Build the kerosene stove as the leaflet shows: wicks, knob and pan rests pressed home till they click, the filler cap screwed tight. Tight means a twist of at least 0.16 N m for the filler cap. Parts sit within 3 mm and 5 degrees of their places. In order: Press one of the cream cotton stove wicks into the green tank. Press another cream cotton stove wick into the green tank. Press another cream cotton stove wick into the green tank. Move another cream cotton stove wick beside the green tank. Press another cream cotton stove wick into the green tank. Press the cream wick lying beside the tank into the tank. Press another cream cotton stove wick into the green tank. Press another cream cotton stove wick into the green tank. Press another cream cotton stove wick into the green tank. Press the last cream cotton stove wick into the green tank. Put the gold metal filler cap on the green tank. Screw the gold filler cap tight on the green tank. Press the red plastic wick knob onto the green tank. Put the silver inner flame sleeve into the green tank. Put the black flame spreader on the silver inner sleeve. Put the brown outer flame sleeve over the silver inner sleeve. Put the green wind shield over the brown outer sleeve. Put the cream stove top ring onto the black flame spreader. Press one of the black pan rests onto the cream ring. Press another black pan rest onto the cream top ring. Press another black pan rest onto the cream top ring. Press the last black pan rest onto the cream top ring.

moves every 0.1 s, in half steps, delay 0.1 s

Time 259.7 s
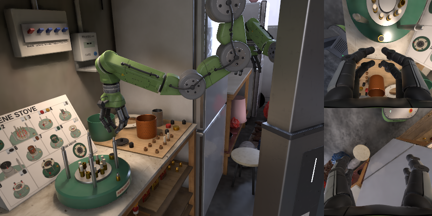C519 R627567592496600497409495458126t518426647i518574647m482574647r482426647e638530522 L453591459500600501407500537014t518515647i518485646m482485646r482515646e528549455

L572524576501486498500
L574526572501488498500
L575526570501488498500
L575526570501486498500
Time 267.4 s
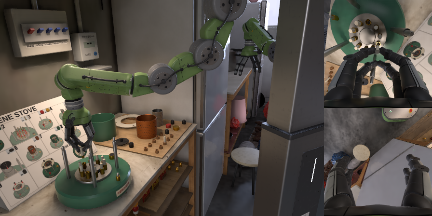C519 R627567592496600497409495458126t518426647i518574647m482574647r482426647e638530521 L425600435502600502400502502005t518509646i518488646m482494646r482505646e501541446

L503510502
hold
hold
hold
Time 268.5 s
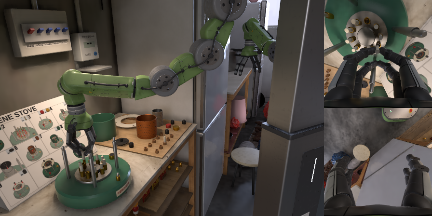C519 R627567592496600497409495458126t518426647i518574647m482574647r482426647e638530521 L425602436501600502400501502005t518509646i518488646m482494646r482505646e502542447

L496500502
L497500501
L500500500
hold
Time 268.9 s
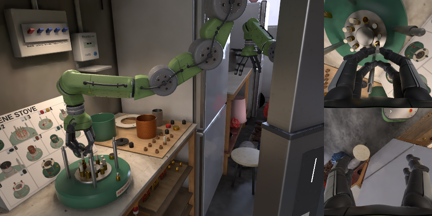C519 R627567592496600497409495458126t518426647i518574647m482574647r482426647e638530521 L424603436501600502400501502005t518509646i518488646m482494646r482505646e501542447

L503500499
L503504499
L503508499
L503508499
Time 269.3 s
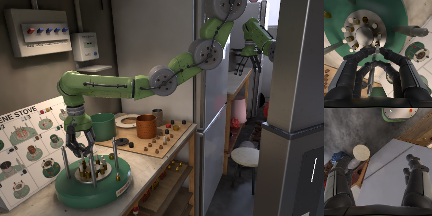C519 R627567592496600497409495458126t518426647i518574647m482574647r482426647e638530521 L424604436501600502400501502005t518509646i518488646m482494646r482505646e501542447

L503508499
L503510499
L503510499
L503510499
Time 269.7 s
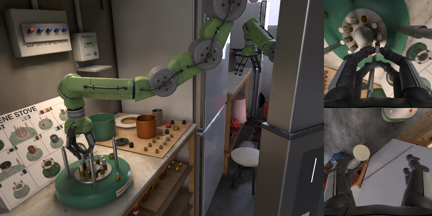C519 R627567592496600497409495458126t518426647i518574647m482574647r482426647e638530521 L424607436501600502400501502005t518509646i518488646m482494646r482505646e501542447

L503510499
hold
hold
hold
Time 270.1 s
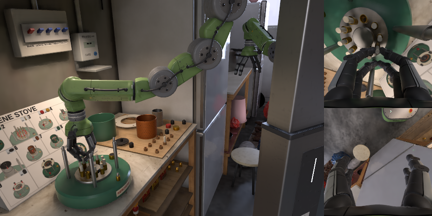C519 R627567592496600497409495458126t518426647i518574647m482574647r482426647e638530521 L424608436501600502400501502005t518509646i518488646m482494646r482505646e501543447

L503500499t500485492i500521490m500520489r500481489
Lt500477487i500531482m500530481r500470481
L503502499t500476486i500533480m500531479r500469479
L501502498
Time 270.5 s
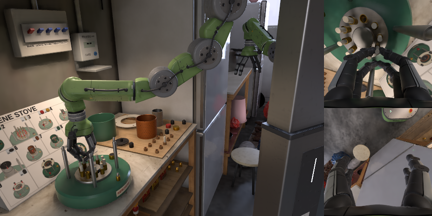C519 R627567592496600497409495458126t518426647i518574647m482574647r482426647e638530521 L424609436501600502400501502003t518508646i518488646m482495645r482505645e501543447

L501502498
L503504499
L504506500
L504508500
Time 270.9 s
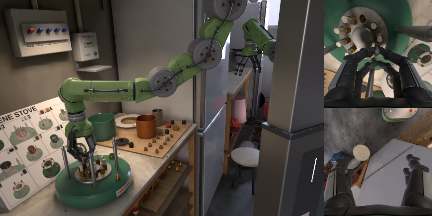C519 R627567592496600497409495458126t518426647i518574647m482574647r482426647e638530521 L424609436501600502400501502003t518507646i518488646m482495645r482505645e501543447

L504512500
L504516500
L504518500
L504522500
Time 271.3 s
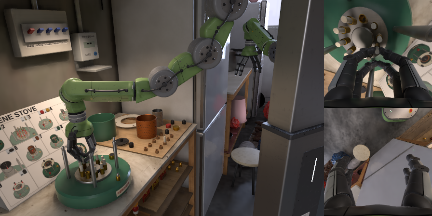C519 R628567593496600497409495458126t518426647i518574647m482574647r482426647e638530522 L424610436500600501400500501003t518507645i518488645m482495645r482505645e500543447

hold
L506520501503500499500
hold
hold
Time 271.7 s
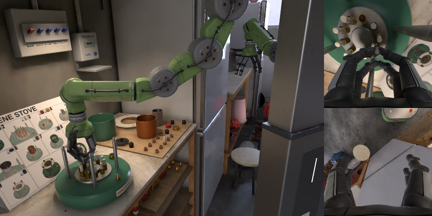C519 R628567593496600497409495458126t518426647i518574647m482574647r482426647e638530522 L424610436500600501400500501003t518507645i518488645m482495645r482505645e501543447

L504514500
L504510500
L504506500
L503502499
L503500499
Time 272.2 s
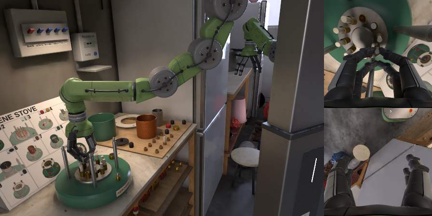C519 R627567592496600497409495458126t518426647i518574647m482574647r482426647e638530522 L424610436500600501400500501003t518507645i518488645m482495645r482505645e501543447

hold
L503498499
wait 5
L503496499
hold
hold
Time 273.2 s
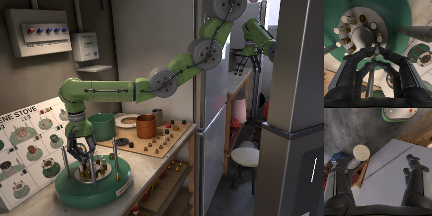C519 R627567592496600497409495458126t518426647i518574647m482574647r482426647e638530522 L424609436501600502400501501003t518507645i518488645m482495645r482505645e501543447

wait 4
L503496499
hold
L503494499
hold
hold
hold
L503496499
hold
hold
L503498499t500488494i500518492m500517491r500483491
Lt500499500i500501500m500501500r500499500
Lt500501500i500499500m500499500r500501500
L503498499t500501500i500499500m500499500r500501500
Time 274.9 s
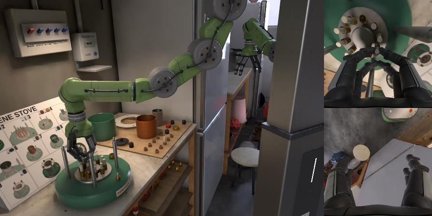C519 R627567592496600497409495458126t518426647i518574647m482574647r482426647e638530522 L424609436500600502400500501006t518508646i518486646m482493646r482506646e501543447

Lt500502499i500499499m500499499r500501499
Lt500502499i500498499m500498499r500502499
Lt500506500i500494500m500493500r500508500
Lm500493501r500508501
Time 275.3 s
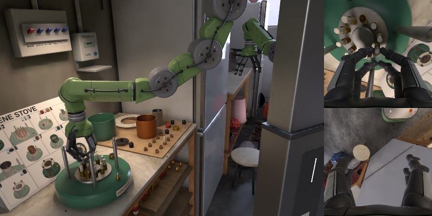C519 R627567592496600497409495458126t518426647i518574647m482574647r482426647e638530521 L424609436501600502400501501013t518512646i518483646m482490645r482509645e501543447

Lt500504501i500497501m500494501
Li500501501r500503501
Li500503500
Li500503500r500501500
Lm500499500r500501500
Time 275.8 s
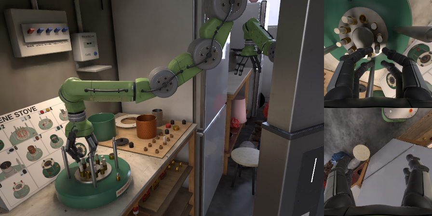C519 R627567592496600497409495458126t518426647i518574647m482574647r482426647e638530521 L424609436501600502400501501017t518516647i518483646m482484646r482516647e501543447

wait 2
L505498499
L505496499
L505492499
L503486499
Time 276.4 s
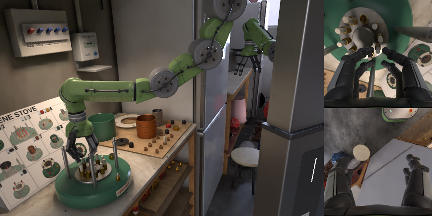C519 R627567592496600497409495458126t518426647i518574647m482574647r482426647e638530521 L425609436500600502400500501017t518516647i518483646m482484646r482516647e502543447

L504480500
L504472500
L503462499
L501452498
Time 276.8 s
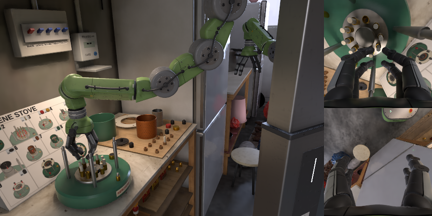C519 R627567592496600497409495458126t518426647i518574647m482574647r482426647e638530521 L425604436500600502400500501017t518516647i518483646m482484646r482516647e502542447

L503436499
L504424500
L520418505500496500500
L541424512501488498500
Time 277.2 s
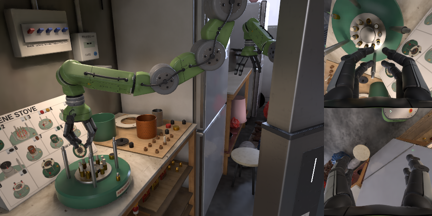C519 R627567592496600497409495458126t518426647i518574647m482574647r482426647e638530521 L425590436500600502400500501017t518516647i518483646m482484646r482516647e503539447

L567448520501480498500
L584474530499474497500
L584502546499470497500
L574522561501468498500
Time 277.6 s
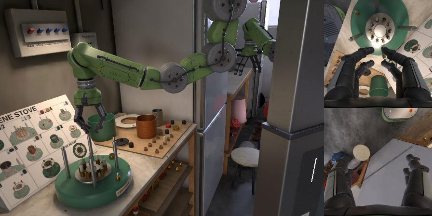C519 R627567592496600497409495458126t518426647i518574647m482574647r482426647e638530521 L440581442499600502401499485017t518516647i518483646m482484646r482516647e516542450

L564534569502466497500
L560538573502466497500
L559540575499466497500
L560540573501466498500
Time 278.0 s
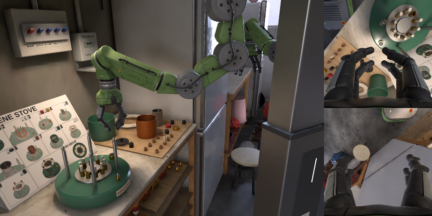C519 R627567593496600497409495458126t518426647i518574647m482574647r482426647e638530522 L454588457499600502408500461017t518516647i518483646m482484646r482516647e528550455

L559534566501464498500
L559528559501464498500
L555524552503464499500
L556526548503464499500
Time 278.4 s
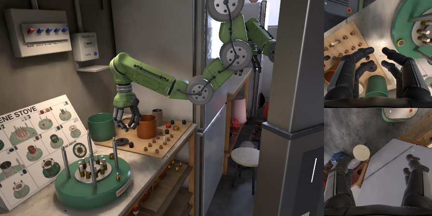C519 R627567593496600497409495458126t518426647i518574647m482574647r482426647e638530521 L466595471499600501421500438017t518516647i518483646m482484646r482516647e539556457

L556524548501464498500
L556524548501464498500
L554522547500466500500
L554522547502466501500
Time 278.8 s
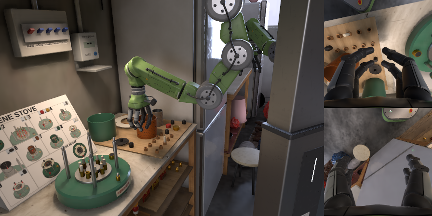C519 R627567592496600497409495458126t518426647i518574647m482574647r482426647e638530521 L476600480499600501438500422017t518516647i518483646m482484646r482516647e545560456

L554522547503464499500
L557524546501464498500
L554526547501464498500
L549532544503466499500
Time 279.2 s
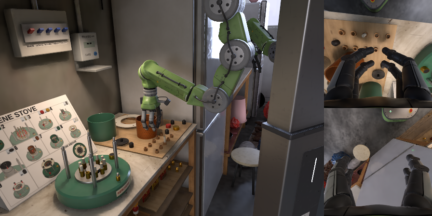C519 R627567593496600497409495458126t518426647i518574647m482574647r482426647e638530521 L490606492498600500463499407017t518516647i518483646m482484646r482516647e553563454

L533546531503476499500
L517556514503488499500
L508550502
L503534499
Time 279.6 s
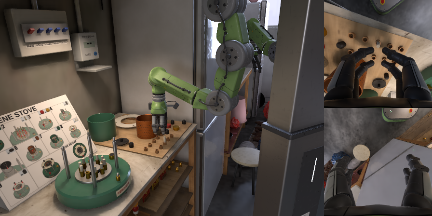C519 R627567593496600497409495458126t518426647i518574647m482574647r482426647e638530521 L496616498498600501478500403017t518516647i518483646m482484646r482516647e555565452

L501516498
hold
hold
hold
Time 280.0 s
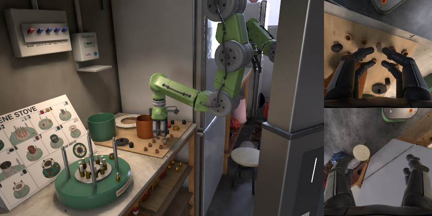C519 R627567593496600497409495458126t518426647i518574647m482574647r482426647e638530521 L496619498498600501478501403017t518516647i518483646m482484646r482516647e556565452

hold
L499500497
hold
L499500497
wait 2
L501500498
L500502496
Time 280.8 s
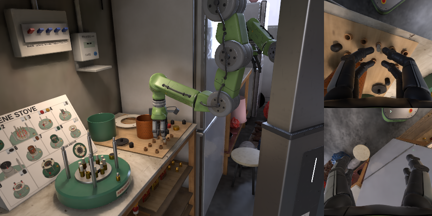C519 R627567593496600497409495458126t518426647i518574647m482574647r482426647e638530521 L496619498498600501478501403017t518516647i518483646m482484646r482516647e556565452

L500506496
L499508497
L499506497
L501506498
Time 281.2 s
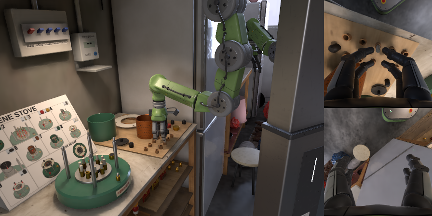C519 R627567593496600497409495458126t518426647i518574647m482574647r482426647e638530521 L495621498498600501478501403017t518516647i518483646m482484646r482516647e556565452

L501504498
L501502498
hold
hold
hold
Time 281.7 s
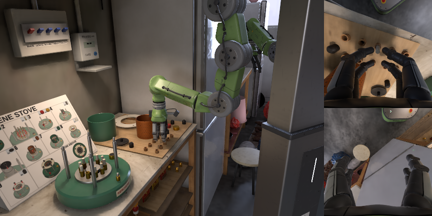C519 R627567593496600497409495458126t518426647i518574647m482574647r482426647e638530521 L495622498498600501478501403017t518516647i518483646m482484646r482516647e556565451

Lt500495500i500505500m500504500r500495500
hold
Lt500495500i500505500m500504500r500495500
Lt500495500i500505500m500504500r500495500
Lt500499500i500501500m500504500r500495500
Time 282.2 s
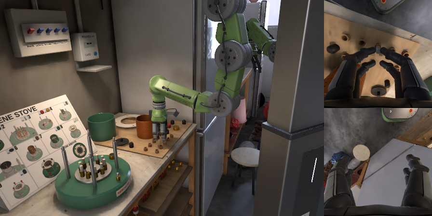C519 R627567593496600497409495458126t518426647i518574647m482574647r482426647e638530521 L495622498498600501478501403007t518511647i518488647m482488646r482511647e556565451

Lt500501500m500504501r500495500
Li500500499m500504500r500495500
Lm500505500
Lt500496498i500505498m500503498r500497498
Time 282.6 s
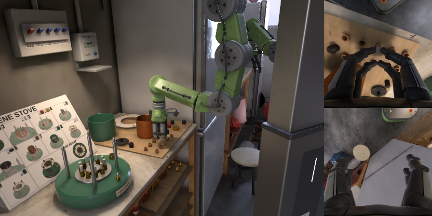C519 R627567593496600497409495458126t518426647i518574647m482574647r482426647e638530521 L495622498498600501478501403009t518512647i518487647m482492647r482506647e556565451

Lt500492497i500510497m500508496r500492496
Lt500489496i500515494m500513493r500487493
hold
hold
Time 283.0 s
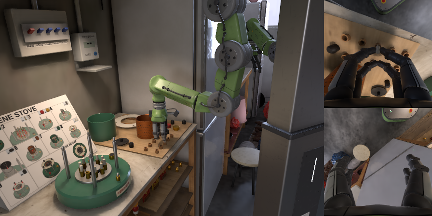C519 R627567593496600497409495458126t518426647i518574647m482574647r482426647e638530521 L495622498498600501478501403005t518510646i518489646m482493646r482505646e556565451

L500496500
L500490500
L501482498
L501474498
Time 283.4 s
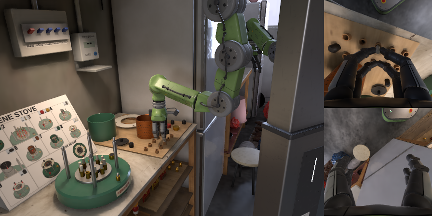C519 R627567593496600497409495458126t518426647i518574647m482574647r482426647e638530521 L495620498498600501478501403005t518510647i518489646m482493646r482505646e556565452

L501466498
L501460498
L492456491498498499500
L475452474498496499500
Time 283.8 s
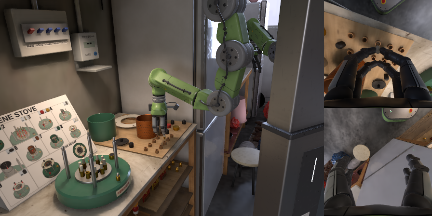C519 R627567593496600497409495458126t518426647i518574647m482574647r482426647e638530521 L495612497498600501478501402005t518510647i518489646m482493646r482505646e555564452

L459454456500492500500
L445462439500490500500
L439470430498488499500
L436472427498486499500
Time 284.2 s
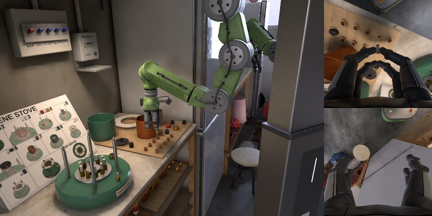C519 R627567593496600497409495458126t518426647i518574647m482574647r482426647e638530521 L484603486498600501485501401005t518510647i518489646m482493646r482505646e550563455

L436474427499486502500
L435474428499486502500
L436474427497486501500
L436476427497484501500
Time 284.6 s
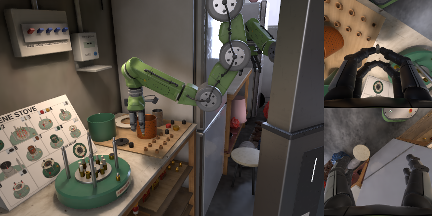C519 R627567593496600497409495458126t518426647i518574647m482574647r482426647e638530521 L470598470498600501496501400005t518510647i518489646m482493646r482505646e540560456

L436476427499484502500
L437476425500486500500
L437474425497486501500
L437474425497486501500
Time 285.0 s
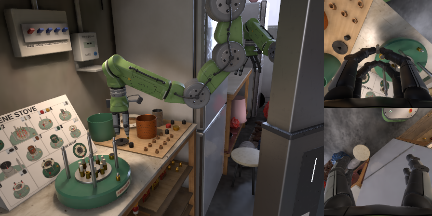C519 R627567592496600497409495458126t518426647i518574647m482574647r482426647e638530521 L456593454499600501507501400005t518510647i518489646m482493646r482505646e527556454

L439476426499486502500
L438476428499484502500
L439478426499486502500
L446484421499490502500
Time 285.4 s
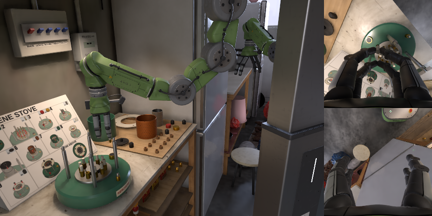C519 R627567592496600497409495458126t518426647i518574647m482574647r482426647e638530521 L442588439499600500518501402005t518510647i518489646m482493646r482505646e513550448

L451492417
L456498412499496502500
L462506421
L474520441
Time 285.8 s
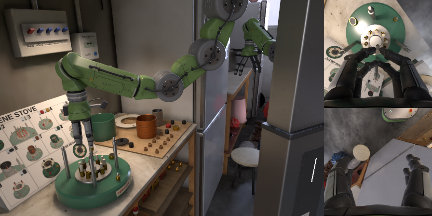C519 R627567592496600497409495458126t518426647i518574647m482574647r482426647e638530522 L432588421499600501521501402005t518509647i518489646m482493646r482505646e502544440

L486532464
L496536486
L503536499
L503534502
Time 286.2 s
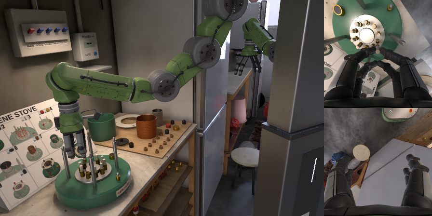C519 R627567592496600497409495458126t518426647i518574647m482574647r482426647e638530522 L429596416499600500521500402005t518509647i518489646m482493646r482505646e501545438

L503532502
L502528501
L503520499
L503512499
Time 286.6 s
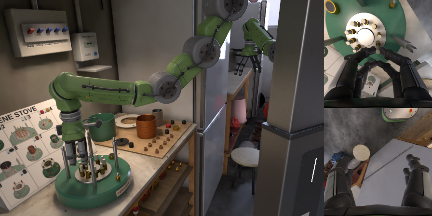C519 R627567592496600497409495458126t518426647i518574647m482574647r482426647e638530522 L429602416498600500521500402005t518509647i518489646m482493646r482505646e502546438

L503504499
L503500499
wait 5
L504498500
hold
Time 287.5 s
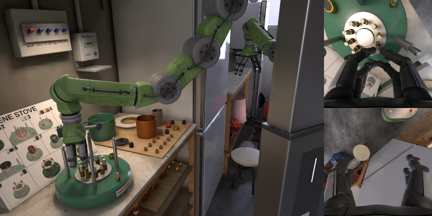C519 R627567592496600497409495458126t518426647i518574647m482574647r482426647e638530522 L429603416498600500521500402005t518509647i518489646m482493646r482505646e502546438

hold
L503496499
hold
hold
